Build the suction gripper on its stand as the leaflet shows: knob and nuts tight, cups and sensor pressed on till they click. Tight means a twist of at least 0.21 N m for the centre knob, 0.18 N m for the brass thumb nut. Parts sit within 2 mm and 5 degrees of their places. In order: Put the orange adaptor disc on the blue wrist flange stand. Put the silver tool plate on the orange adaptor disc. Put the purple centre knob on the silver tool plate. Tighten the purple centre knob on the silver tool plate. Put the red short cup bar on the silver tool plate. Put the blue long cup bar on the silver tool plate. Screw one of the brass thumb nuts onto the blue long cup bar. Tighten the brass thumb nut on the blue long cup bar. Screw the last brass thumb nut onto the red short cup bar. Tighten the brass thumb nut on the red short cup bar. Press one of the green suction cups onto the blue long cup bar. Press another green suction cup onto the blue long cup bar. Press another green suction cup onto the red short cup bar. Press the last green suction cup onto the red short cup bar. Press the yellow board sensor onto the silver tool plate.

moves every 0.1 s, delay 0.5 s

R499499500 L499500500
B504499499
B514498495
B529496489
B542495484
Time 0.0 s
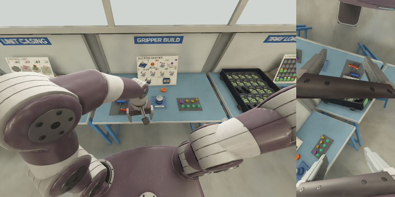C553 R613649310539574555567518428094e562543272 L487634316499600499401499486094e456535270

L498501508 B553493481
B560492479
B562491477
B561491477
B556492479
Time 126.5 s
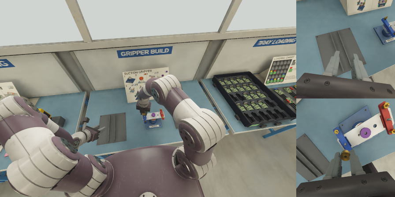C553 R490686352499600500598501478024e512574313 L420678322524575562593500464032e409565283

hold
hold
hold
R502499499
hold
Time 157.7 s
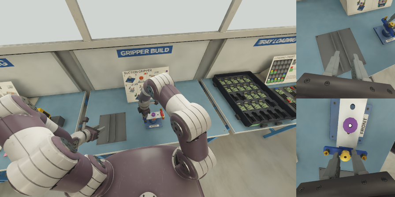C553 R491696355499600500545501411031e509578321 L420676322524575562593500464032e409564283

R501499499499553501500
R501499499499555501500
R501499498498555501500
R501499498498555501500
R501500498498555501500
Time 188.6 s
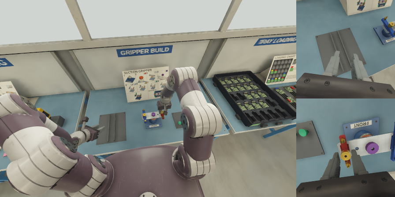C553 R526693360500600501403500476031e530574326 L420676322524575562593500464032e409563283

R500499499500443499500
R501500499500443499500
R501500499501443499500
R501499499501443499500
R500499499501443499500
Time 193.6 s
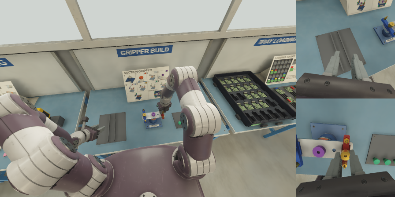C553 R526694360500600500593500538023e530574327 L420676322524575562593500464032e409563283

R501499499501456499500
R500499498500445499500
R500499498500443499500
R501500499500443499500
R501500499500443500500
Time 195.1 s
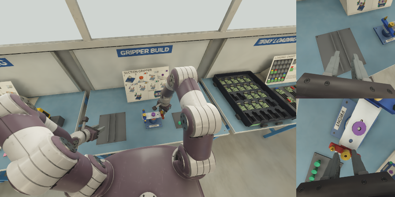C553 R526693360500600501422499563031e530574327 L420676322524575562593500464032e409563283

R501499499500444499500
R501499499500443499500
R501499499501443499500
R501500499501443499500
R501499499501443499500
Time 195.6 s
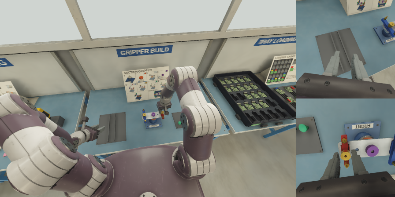C553 R526694360499600501406500467031e530574327 L420676322524575562593500464032e409563283

R500499499501443499500
R500499499501444499500
R501500499500444499500
R501499499500443499500
R501499500501443499500
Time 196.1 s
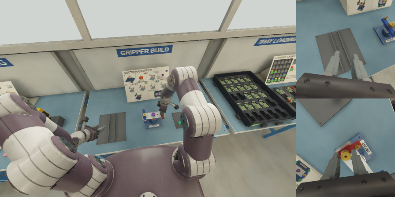C553 R526694359500600501480501402031e530574327 L420676322524575562593500464032e409563283

R500499499501443499500
R500499499501447499500
R501499499500467500500
R501499499500487500500
hold
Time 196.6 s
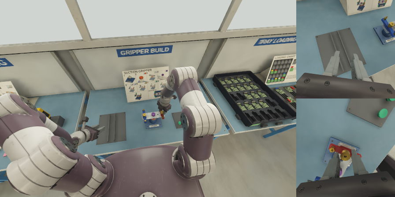C553 R526693359500600500573500432031e530574327 L420676322524575562593500464032e409563283

hold
R501500499500502500469
R501499499500503500500
R501499499500503500500
R501499499500507501500
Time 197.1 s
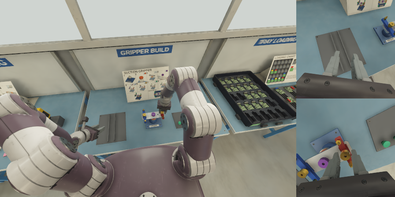C553 R526693359500600501599500487031e530574327 L420676322524575562593500464032e409563283

R501499499500524501500
R501499499500544501500
R501499499500555501500
R501499499500556501500
R501499499499556501500
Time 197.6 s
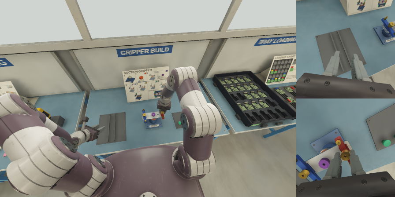C553 R526694359500600501599500483025e530574326 L420676322524575562593500464032e409563283

R501499499499556501500
R501499499500557501500
R501499499500557501500
R501499499500556501500
R501499499500556501500
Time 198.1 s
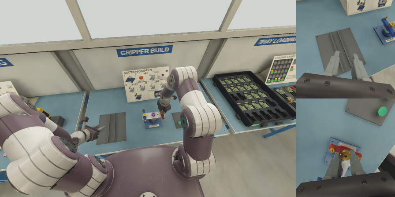C553 R526694359500600501554501416025e530574326 L420676322524575562593500464032e409563283

R501499499499556501500
R501499499499557501500
R501499499499557501500
R501499499500556501500
R501499499500556501500
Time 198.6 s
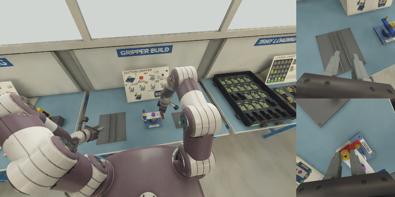C553 R526694360500600501456501410025e530574327 L420676322524575562593500464032e409563283

R501499499500557501500
R501499499500557502500
R501499499500557502500
R501499499500557502500
R501499499500556501500
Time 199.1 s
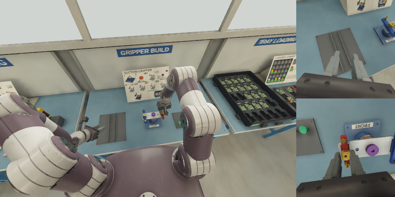C553 R526694360500600501401500490024e530574327 L420676322524575562593500464032e409563283

R501499499500556501500
R501499499500556501500
R501499499500556501500
R501499499500557501500
R501499499500557501500
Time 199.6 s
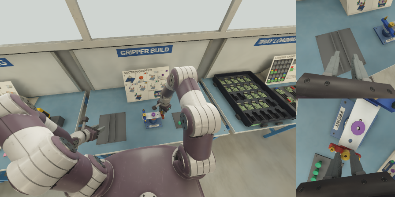C553 R526694359500600501440499580024e530574327 L420676322524575562593500464032e409563283

R501499499500556501500
R501499499500556501500
R501499499500553501500
R501499499500534500500
R501499499500513500500
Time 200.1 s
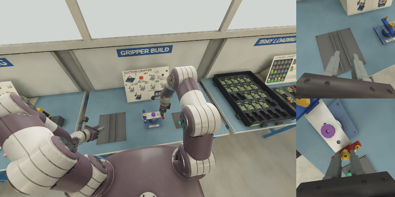C553 R526694360500600501536500593024e530574327 L420676322524575562593500464032e409563283

hold
hold
R501499500500499500510
R501499500500494500507
R501499499500476500500
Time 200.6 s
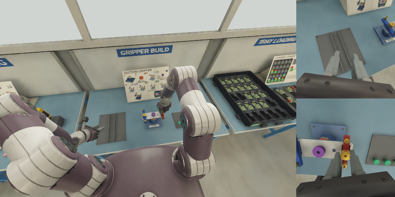C553 R526694359500600501592500538024e530573327 L420676322524575562593500464032e409563283

R501499499500457499500
R500499499500447499500
R500499499500445499500
R500499499501445500500
R501499499501445500500
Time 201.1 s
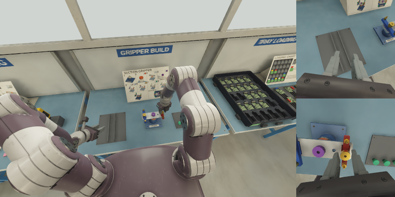C553 R526694360500600501590500544031e530574327 L420676322524575562593500464032e408563283

R501500498500445499500
R501500499500445499500
R500499499500444499500
R501499499501445499500
R501499499501445499500
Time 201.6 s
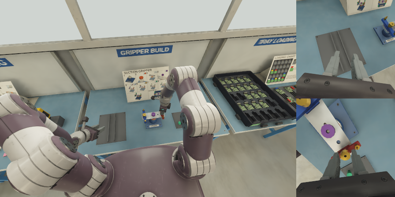C553 R526693360499600501516499599031e530573327 L420676322524575562593500464032e409563283

R501499499500445499500
R500499499500444499500
R500500499500445499500
R501500499500445499500
R501499499500445499500
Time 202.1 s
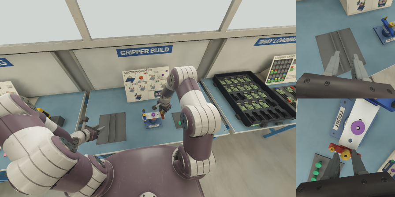C553 R526694359500600501426499567031e530574327 L420676322524575562593500464032e409563283

R501499499501445500500
R500499499501445500500
R501499499500445499500
R501499499500445499500
R500499499501445499500
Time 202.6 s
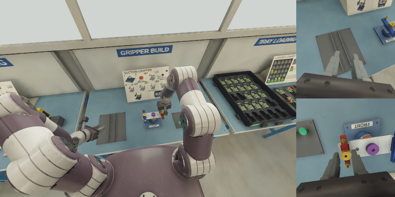C553 R526694360500600501404500473031e530574327 L420676322524575562593500464032e409563283

R500499499501448499500
R501499499501467499500
R501500499500487500500
hold
hold
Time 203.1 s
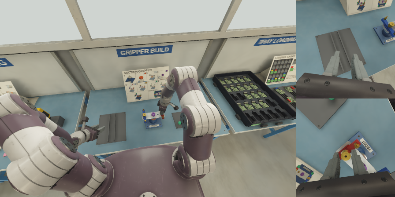C553 R526694359499600500470500405031e530574327 L420676322524575562593500464032e409563283

R501499499500502500469
R501499499500503500500
R500499499500503500500
R500499499500506500500
R501499499500524500500
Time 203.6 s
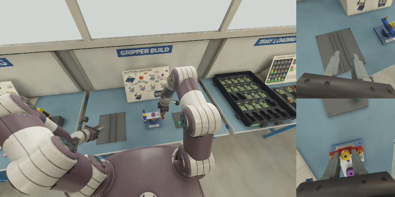C553 R526694360499600501510501400031e530574327 L420676322524575562593500464032e409563283

R501499499500543501500
R501499499500552501500
R501499499500554501500
R501499499499555501500
R501499499499555501500
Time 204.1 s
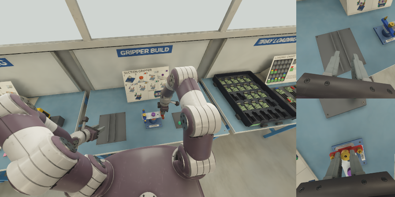C553 R526694360500600500500500400023e530574327 L420676322524575562593500464032e408563283

R501499499500555501500
R501499500500553501500
R501499500500540501500
R501499500500527501500
R501499500500520501500
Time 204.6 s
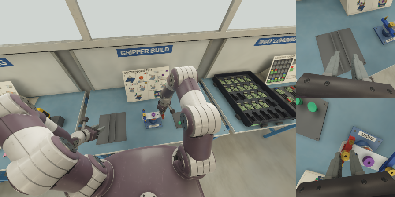C553 R526694359500600501419500441023e530574327 L420676322524575562593500464032e409563283

R501499500500518501500
R501499500501518501500
R501499500501520501500
R501499500500533501500
R501499500500546501500
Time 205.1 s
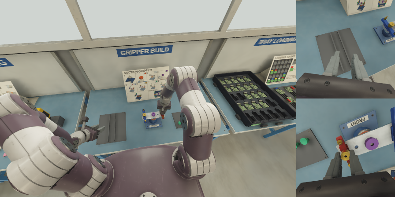C553 R526694360500600500401500510023e530574327 L420676322524575562593500464032e409563283

R501499500500553501500
R502499499500553501500
R502499499500546501500
R502498499500537500500
R502498499500533500500
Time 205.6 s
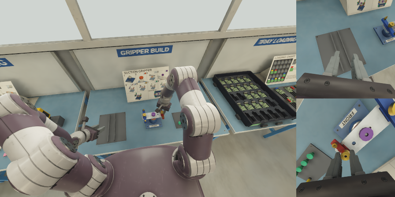C553 R526694360500600500416500554023e530574327 L420676322524575562593500464032e409563283

R502498499500532500500
R502498499500532501500
R502498499500531501500
R501499499500500500500
hold
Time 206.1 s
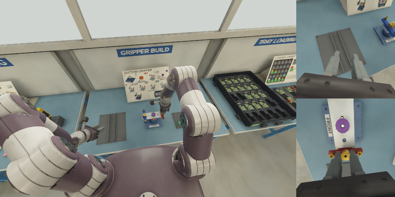C553 R526694359500600500482500598023e531574327 L420676322524575562593500464032e409563283

hold
hold
hold
R501499499500502500500
R501499499500514500500
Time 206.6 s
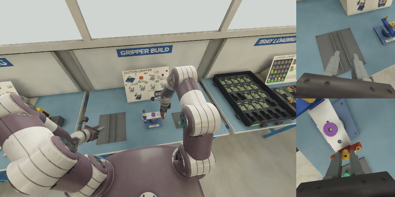C553 R526694359499600501512500599023e530574327 L420676322524575562593500464032e409563283

R501499499500526501500
R500499499500522501500
R500499499500510500500
hold
hold
hold
